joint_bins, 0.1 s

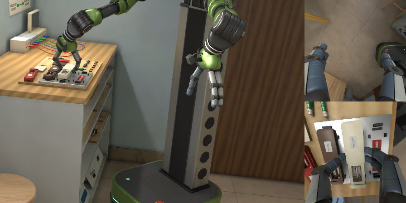R joints -11 3 70 -42 -62 -116, 473 -222 856, -15 -14 -98, -76 65 2, 40, tips 0 -29 144, 12 28 146, -12 28 146. L joints 51 27 60 23 -115 33, 440 592 986, 10 7 -99, -16 -98 -9, 126, tips 0 75 145, 12 -74 147, -12 -74 147. Torso joints 840. Base. Camera 1401 1517 1413, -60 -73 -33, -79 61 10

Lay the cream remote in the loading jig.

128 128 128 128 128 128 50 128 128 128 128 128 128 128 128 128 128 128 128 128 128 128 255 128 128 128 128 128 128 128 128 128 128 128 128 128
